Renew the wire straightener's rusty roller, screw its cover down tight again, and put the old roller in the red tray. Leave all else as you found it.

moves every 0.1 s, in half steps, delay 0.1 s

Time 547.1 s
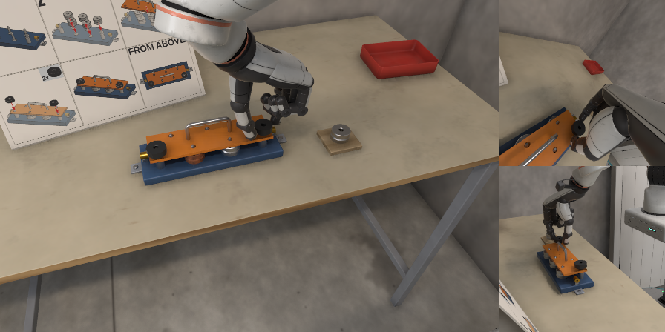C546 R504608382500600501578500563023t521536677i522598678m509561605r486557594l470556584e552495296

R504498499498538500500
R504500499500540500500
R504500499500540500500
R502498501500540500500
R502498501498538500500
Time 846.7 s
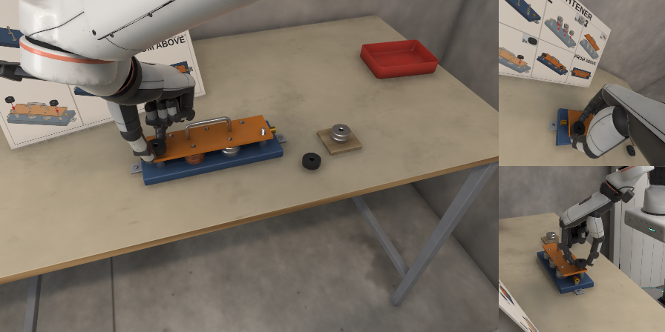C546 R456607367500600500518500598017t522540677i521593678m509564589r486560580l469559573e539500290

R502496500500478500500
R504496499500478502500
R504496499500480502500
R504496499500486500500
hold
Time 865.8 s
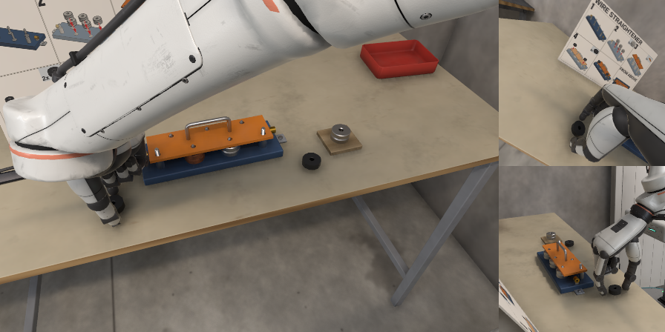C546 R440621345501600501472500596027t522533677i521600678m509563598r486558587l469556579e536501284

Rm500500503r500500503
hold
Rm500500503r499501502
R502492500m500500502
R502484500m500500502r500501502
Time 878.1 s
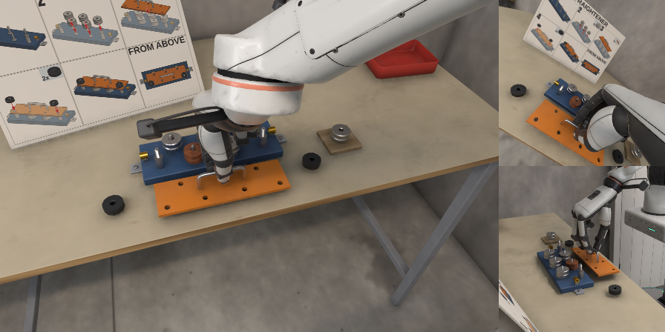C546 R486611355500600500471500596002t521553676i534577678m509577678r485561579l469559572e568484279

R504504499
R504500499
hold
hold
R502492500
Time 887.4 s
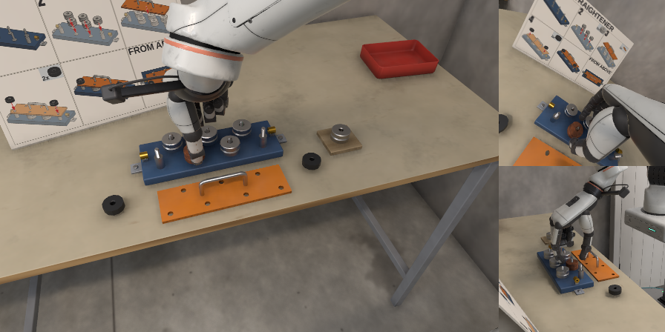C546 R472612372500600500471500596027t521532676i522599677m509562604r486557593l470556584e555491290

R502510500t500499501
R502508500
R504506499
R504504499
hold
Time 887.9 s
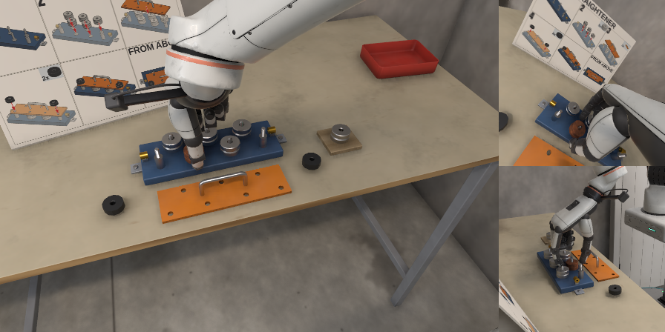C546 R472615372500600500471500596029t521532677i522601678m509562606r486557594l470556584e554492291

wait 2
Rt500508499i499496500
Rt500513499i499491500
Rt500513499i500489500
Rt500498500i501489500
Rt500502499i500499499m500500499r500500499
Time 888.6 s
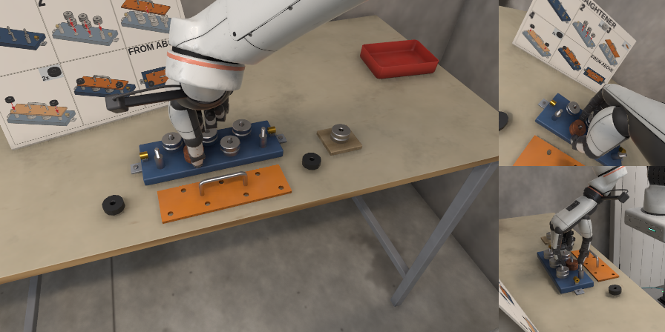C546 R472615372500600500471500596018t521539677i521595678m509561605r486557594l470556584e554492291

Rt501507498i501495498m500500496r500500496l500500497
Rt501515496i501493497m500499495l501500496
Rt501513497m500500495r500500496
Rt501513497i501490497m500500495r500500496l501501496
Ri501490498m500500496r500500496
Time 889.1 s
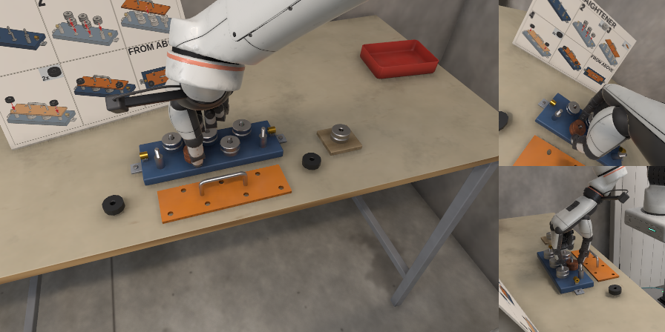C546 R472615372500600500471500596017t521540676i522594678m509561600r486557590l470556581e554492291

Rm500500496r500501496l500501497
Rm500500496r500501496l500501497
Rm500500496r500501496l500501497
Rm500500496r499501496l500501497
hold
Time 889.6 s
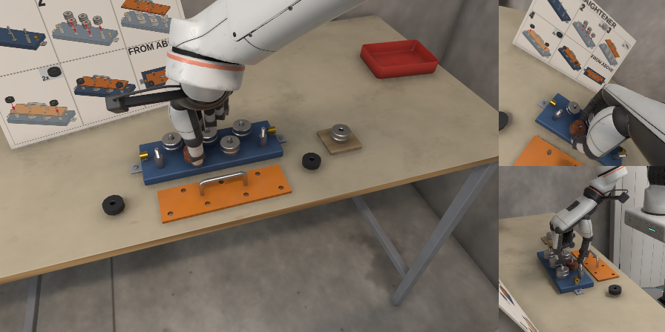C546 R472615372500600500471500596017t521540676i522594678m509562594r486558583l470558575e554492291

R502496500m500501497r499502498l500501498
R501494498
R501490498m500502498r500502498
R501486498
R501484498
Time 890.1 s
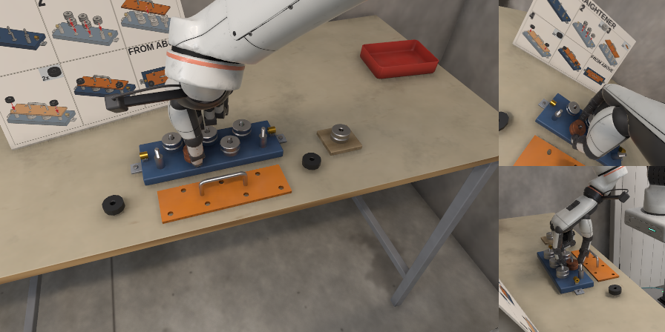C546 R472614372500600500471500596017t521540676i521594678m509563589r486560580l469559573e554492291

R502486500
R502486500
R504484499
R504482499
R504486499
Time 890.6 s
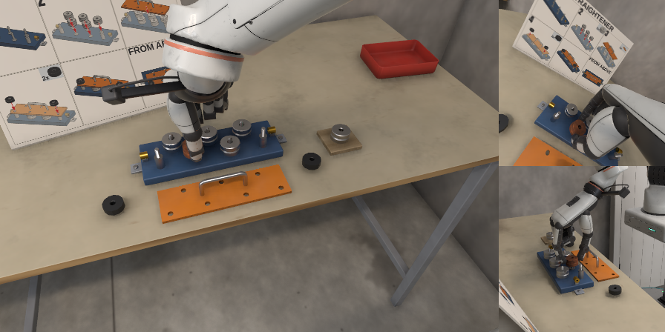C546 R472611372500600500471500596018t521540676i521594678m509564589r486560580l469559572e556491290

R501486498
R502486500
R502486500
R502486500
R501486498
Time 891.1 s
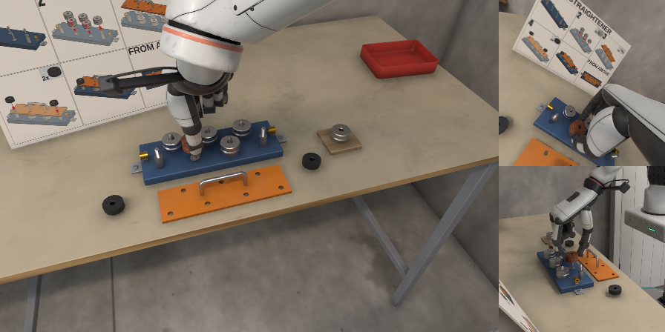C546 R472608372500600500471500596018t521540676i521594678m509564589r486560580l469559572e557490289

R502484500
R502486500t502511498r500501499
R501486498
R503486497
R504484499
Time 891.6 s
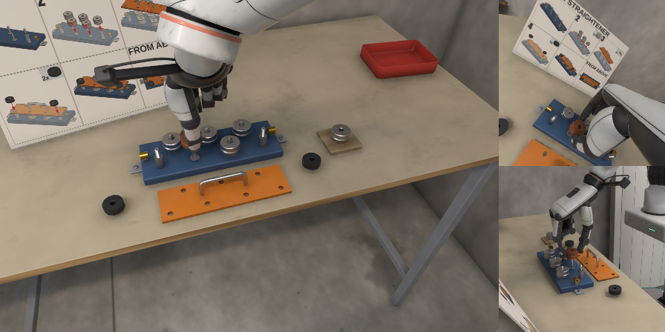C546 R472605372500600500471500596018t522540676i521594678m509564589r486561579l469559572e558489288

R502486500
hold
hold
hold
hold
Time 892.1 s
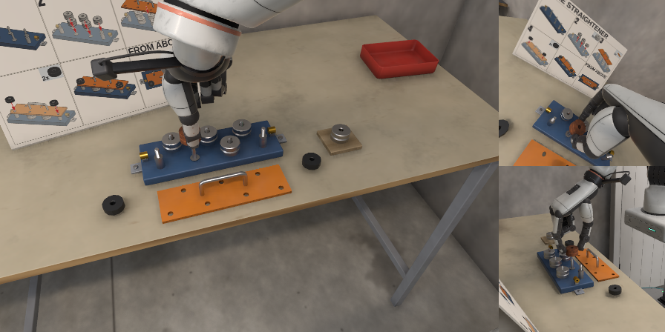C546 R472603372500600500471500596018t522540676i521594678m509564589r486561579l469559572e559489287

R504486501500502502500
R507472502
R512462505500504500500
R519462512498508500500
R535474524498508500500
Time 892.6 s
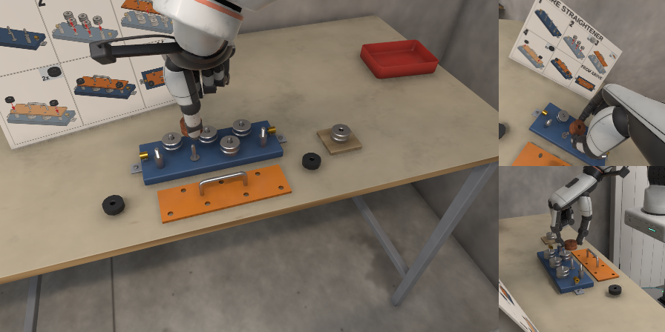C546 R473598373499600500474499596018t522540676i521594678m509564589r486561579l469559572e560488286

R553488536500510500500
R568496549500512500500
R577498557500514500500
R581498560500514500500
R579498560502514500500
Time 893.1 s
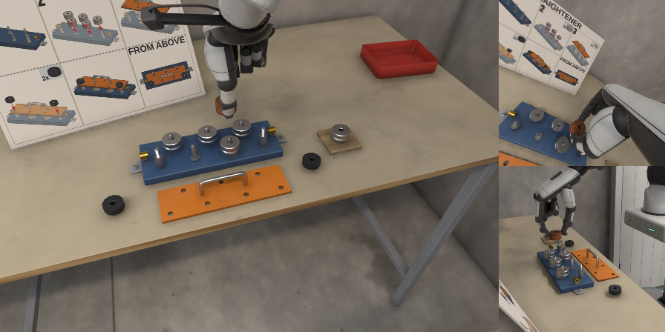C546 R490596385499600499484500599018t522540676i521594678m509564589r486561579l469559572e566486287

R582498563501514498500
R582500562501514498500
R584498561502516500500
R581496560502516500500
R584496561502516500500
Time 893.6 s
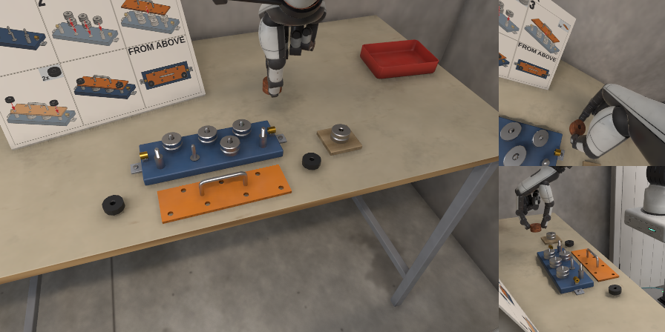C546 R512596402499600500498500600018t522540676i521594678m509564589r486561579l469559572e570487292

R581498560502514500500
R581498560501514498500
R581498558501514498500
R583498559502516500500
R581500560502516500500
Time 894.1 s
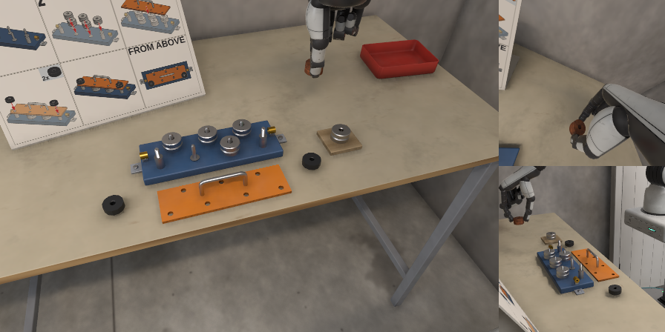C546 R534596419499600499512501599018t522540676i521594678m509564589r486561579l469559572e573489299

R581500558502514500500
R581500558501514498500
R583498559501514498500
R584496561502516500500
R584496561502516500500
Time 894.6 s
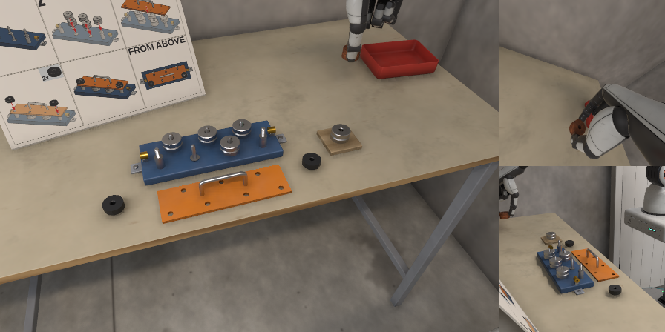C546 R556597435499600499525501597018t522540676i521594678m509564589r486561579l469559572e577493309

R577496559502514500500
R578498561504514499500
R578500561503516497500
R577504559501516498500
R572508556502514500500
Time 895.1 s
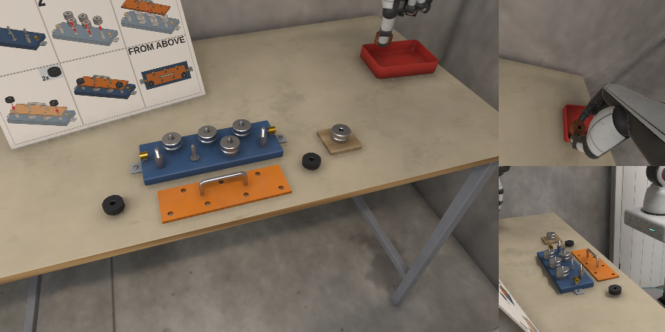C546 R578597452499600499539501592018t522540676i521594678m509564589r486561579l469559572e582501321

R561518546502512500500
R546526536504510499500
R531532523503508497500
R519530516501506498500
R513528511502506500500
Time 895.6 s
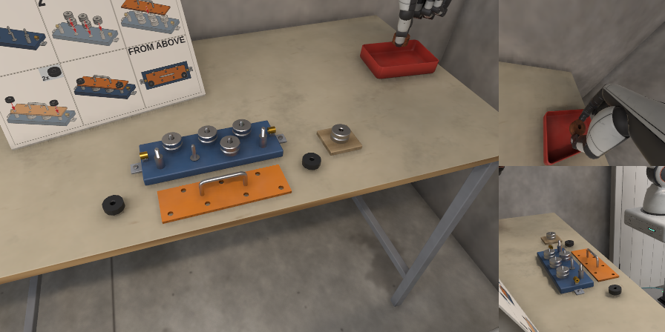C546 R591603462499600499547501588018t522540676i521594678m509564589r486561579l469559572e586511331

R510520508
R505510503502502500500t500511497i502489497
R502500500
hold
hold
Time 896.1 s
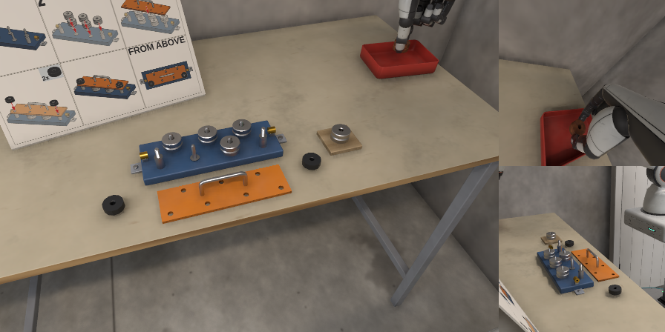C546 R594609464499600500550501587018t521540676i522594678m509564589r486561579l469559572e587515334

hold
hold
R497496497
hold
R498496499
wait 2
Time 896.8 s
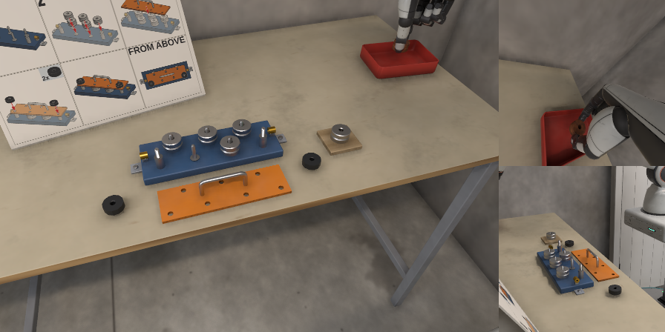C546 R593609464499600500550501587018t521540676i522594678m509564589r486561579l469559572e586514334

hold
R500500498
R500504498
R499508496
R501508498
R501508498
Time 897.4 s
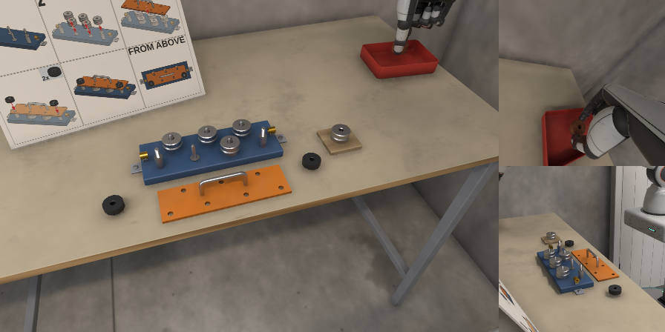C546 R593610464499600500550501587018t521540676i522594678m509564589r486561579l469559572e586515334

R501508498
R499508496
R500508498
R500508498
R500506498
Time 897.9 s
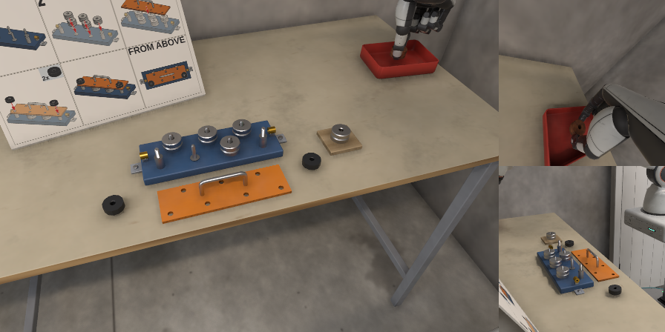C546 R593614464499600500550501587018t521540676i522594678m509564589r486561579l469559572e586516335

R500506498
R500508498
R500508498
R500508498
R500506498
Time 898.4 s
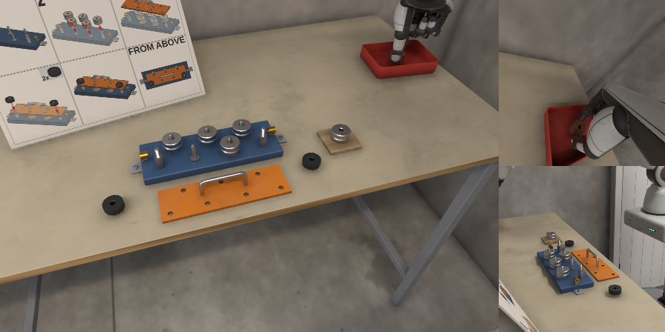C546 R593616464499600500550501587018t521540676i522594678m509564589r486561579l469559572e586517336

R500504498
R500500498
R500500498
R500502498t502511497
R500502498
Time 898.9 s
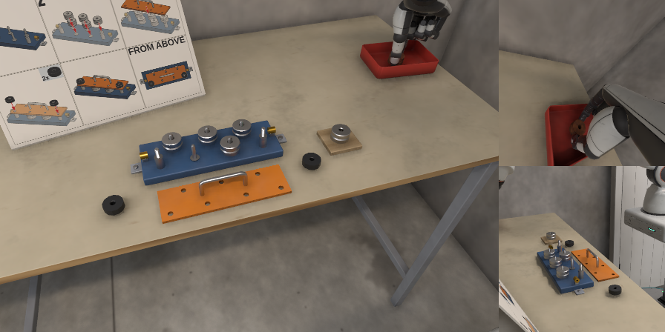C546 R593618464499600500550501587018t521540676i522594678m509564589r486561579l469559572e586517336

R500500498
R501500498
R501502498
R501502498
R500496498
hold
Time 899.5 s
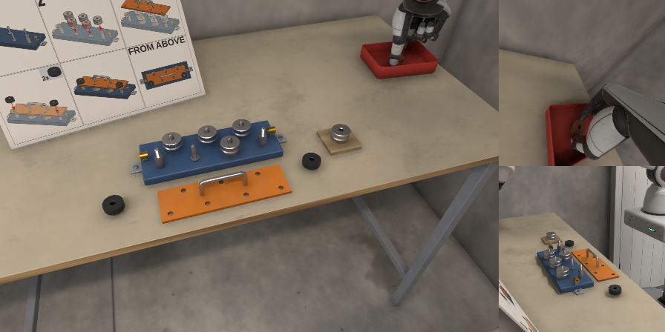C546 R593619464499600500550500587018t522540676i522594677m509564589r486561579l469559572e586518336

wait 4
R501498498t501511498i501490498
Rt500505499i500495499
Rt500499500i500501500
hold
Rt500499500i500502500
Rt500498500i500502500
Rt500497500i500503500
Rt500496500
Rt500496500i500502500m500498507r500499502l500499502
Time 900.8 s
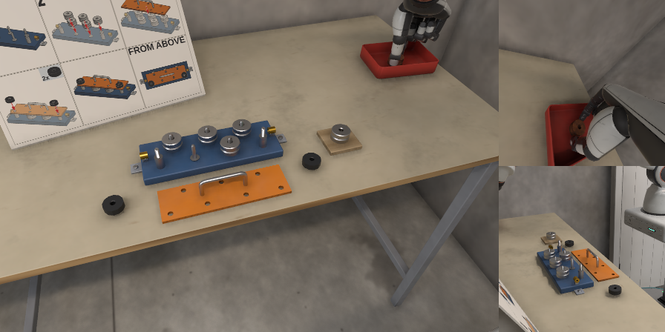C546 R593619464499600500550501587024t522536676i522598678m509564589r486561579l469559572e586518336

Ri500502500m500497510r500497509l501497508
Rm500497511r500498507l501498506
Rt499499500m500500509l502497505
Rm500501506r500498505l501498504
hold
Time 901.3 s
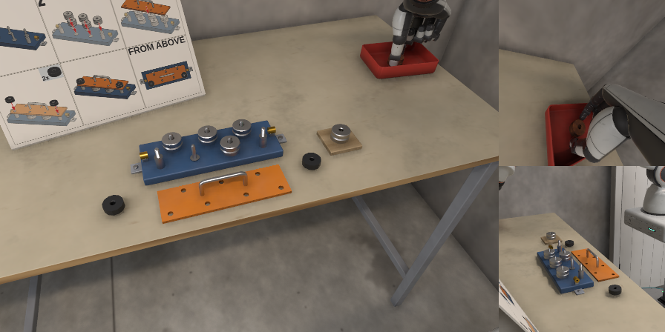C546 R593619464499600500550501587027t522533676i522600678m509561602r486558587l470555580e586518336

Rm499501502r500498504
Ri499500500r500500503l500501502
R500490498
R500480498500498500500m500500501l500501502
R500468498500496500500
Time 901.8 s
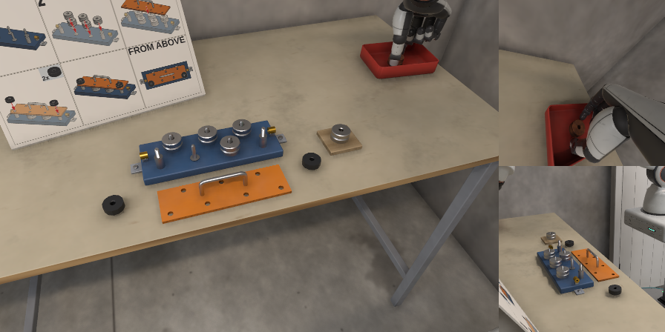C546 R593618464499600500550501587028t521532676i521601678m509562605r486556593l470555584e586517336

R501460498500496500500
R499450496500494500500
R498442490500494500500
R485444473500492500500
R468456448500490500500
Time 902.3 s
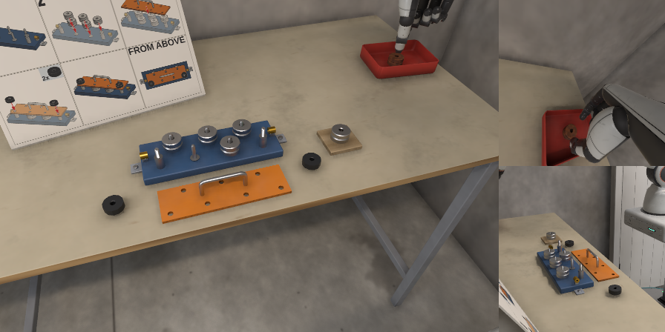C546 R593606463499600500545500589028t521532676i521601678m509561605r486557593l470556585e587513333

R455474429500490500500
R450490420500490500500
R448498416498488500500
R448498416498488500500
R448496418498490500500
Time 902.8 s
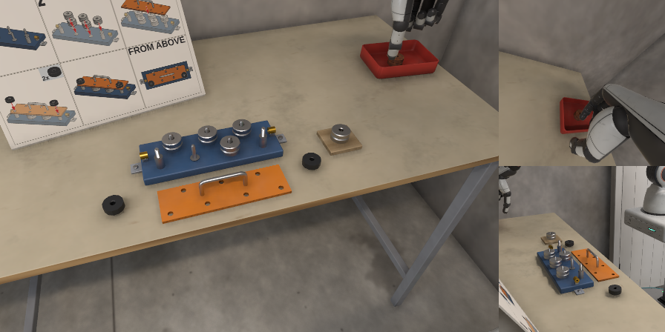C546 R580601443500600501535499594028t521532676i521601678m509561605r486557593l470556585e584498317

R450498418496490501500
R448498418496488501500
R449498420498488500500
R449498422498488500500
R449498420496488501500
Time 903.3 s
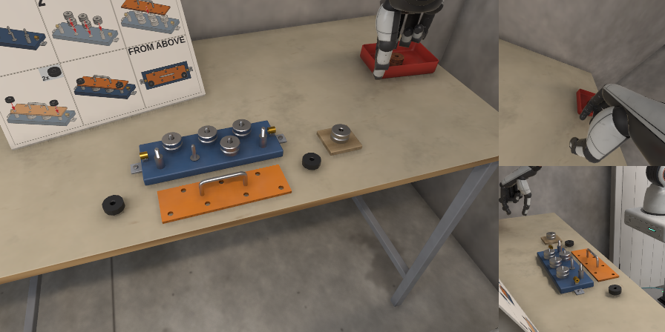C546 R566600422500600502526498597028t521532676i521601678m509561605r486557593l470556585e582488301

R448500416496490501500
R449502416498490500500
R450502420498488500500
R453498430496488501500
R459504438496490501500
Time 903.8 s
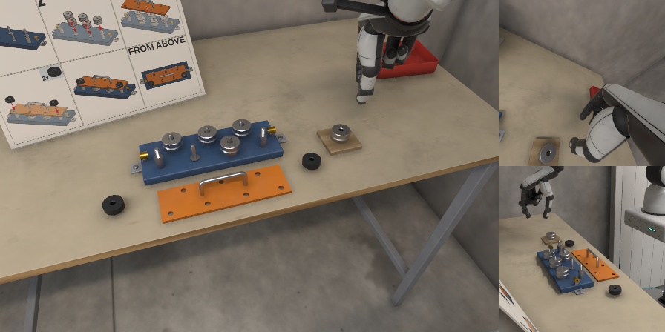C546 R553600402500600502516498599028t521532676i521601678m509561605r486557593l470556585e582483285

R468514448498492500500
R478524462498494500500
R486530477
R495532487496496501500
R496526493
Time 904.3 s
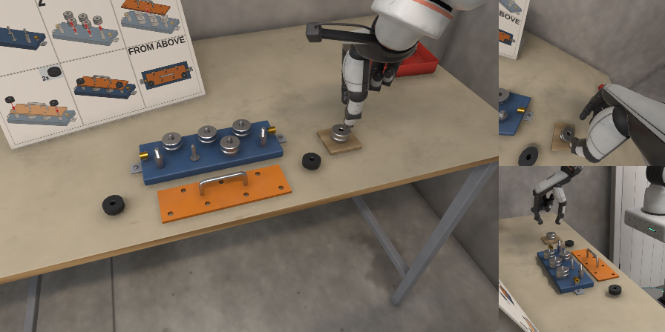C546 R545606390501600501510499600028t521532676i521601678m509561605r486557593l470556585e582482280

R497520495500498502500
R499516494500498502500
R499510496
hold
hold
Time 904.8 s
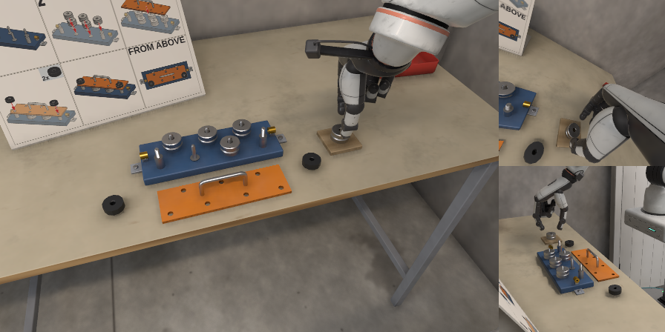C546 R544610389500600500508500600028t521532676i521601678m509561605r486557593l470556585e581482282

hold
hold
R502498500
R504498501
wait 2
R501500498
R501506498
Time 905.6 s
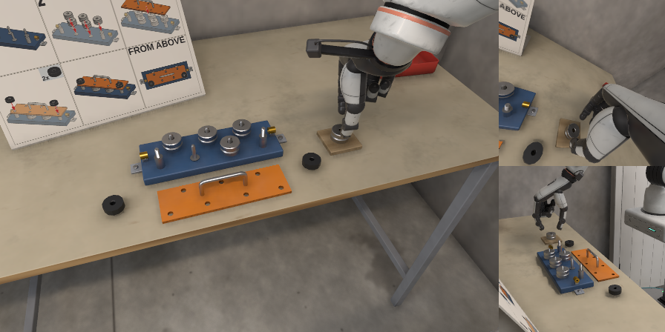C546 R544610389500600500508500600028t521532676i521601678m509561605r486557593l470556585e581482282

R500512498
R500516498
R500516498
R500514498
R500512498
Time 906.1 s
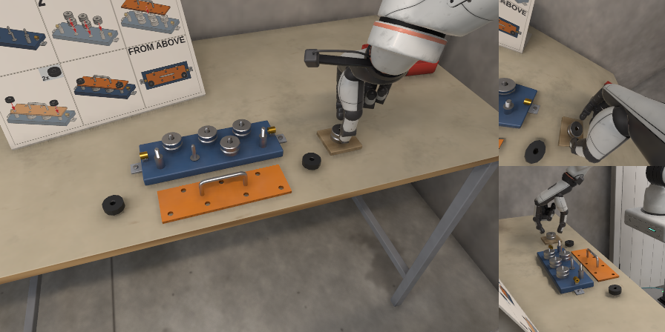C546 R544614389500600500508500600028t521532676i521601678m509561605r486557593l470556585e580483284

R500512500
R500510500500498500500
R501506498
R501504498
hold
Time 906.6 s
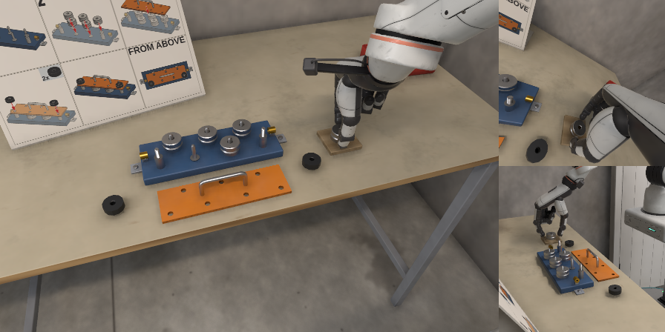C546 R544617389500600500507500600028t521532676i521601678m509561605r486557593l470556585e579483286

hold
R502500500
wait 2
Rt500502500i500498500
Rt500508500i500493500
Rt500511500i500489500
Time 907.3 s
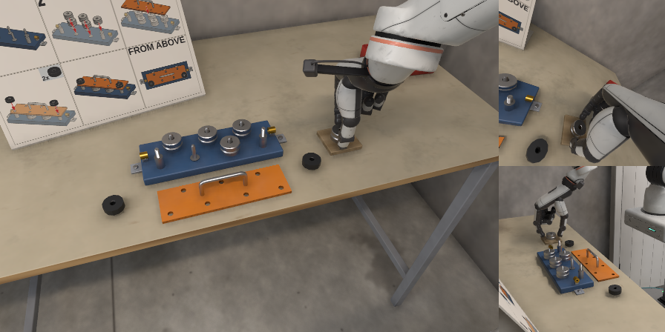C546 R544617389500600500507500600027t521533676i521601678m509561605r486557593l470556585e579484287

Rt500510500i500489500
Rt500499500i500499500r500501500
Rt501504498i501496498m500500497r500501498l501500498
Rt501509497i501491497m500499495r500500496l501501496
Rt501511497i501490497m500500495r500500496
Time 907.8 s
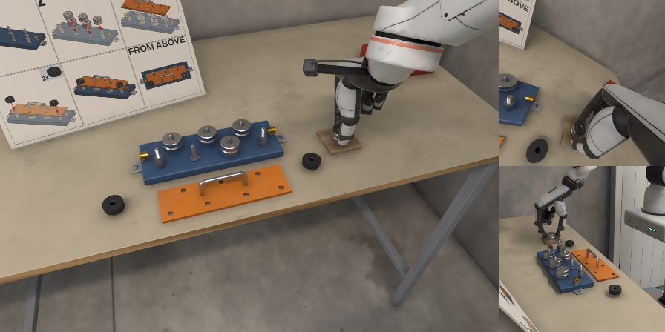C546 R544617389500600500507500600018t521539676i522594678m509562605r486557593l470556584e579484287

Rt501511498i501489498m500500495r500500496l501501496
Rm500500495r499500496l501501497
Rm500500496r499500496l500501497
Rm500500496r500501496l500500497
Rm500500496r500501496l500501497
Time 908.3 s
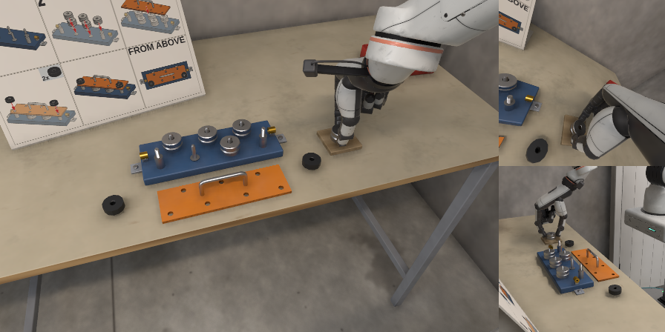C546 R544617389500600500507500600016t521540676i522593678m509561596r486557586l470557578e579484287

hold
Rm500501496r500501497l500501497
hold
R501492498r499502498l500501497
R501484498m500502498r499502498
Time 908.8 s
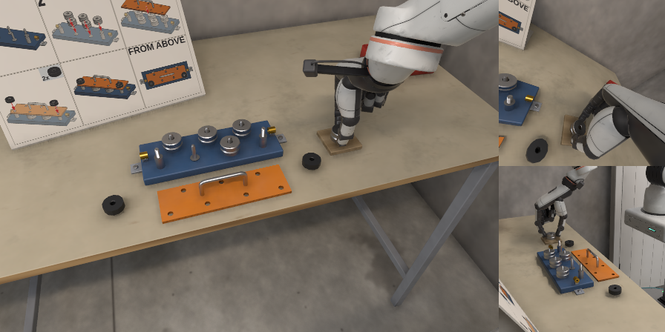C546 R544617389500600500507500600017t521540676i522593678m509562590r486558581l469559574e579484287

R501476498
R502472500
R502464500
R501458498
R497450497500498500500
